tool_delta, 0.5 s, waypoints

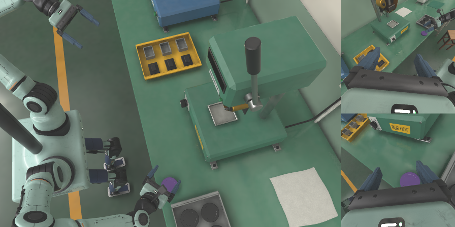R -60 977 182, 39 56 73, 83 12 -54, 94. L -331 676 640, 75 54 -38, -56 22 -80, 94. Camera 1068, -4 91 42, 100 4 0

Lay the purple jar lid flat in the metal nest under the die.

R478512482482504499500
